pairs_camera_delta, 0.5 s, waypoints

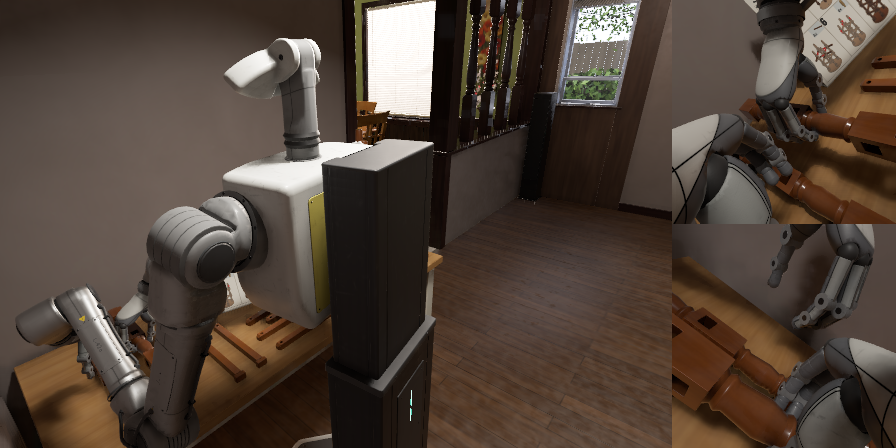R -564 344 1123, 4 93 38, -69 30 -66, 31, tips 14 25 134, 24 72 135, 6 72 135, -11 74 131. L -602 348 979, 4 92 39, 24 37 -90, 59, tips 12 -13 134, 25 -88 135, 6 -88 135, -11 -89 131. Base. Camera 1411, -4 -92 -39

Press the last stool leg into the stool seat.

R: position x=+128 y=-106 z=-65 rotation rx=-27.3 ry=+19.1 rz=+4.7 grip=-15 thumb thumb_x=+0 thumb_y=+30 thumb_z=-9 index index_x=-1 index_y=-16 index_z=-5 middle middle_x=+0 middle_y=-8 middle_z=-2 ring ring_x=+1 ring_y=-6 ring_z=-2 | L: position x=+0 y=+0 z=+0 rotation rx=-0.1 ry=+0.0 rz=+0.1 grip=+1 thumb thumb_x=+0 thumb_y=+0 thumb_z=+0 index index_x=+0 index_y=+0 index_z=+0 ring ring_x=+0 ring_y=+0 ring_z=+0 | base forward=+0 left=+0 turn_left=+0.0
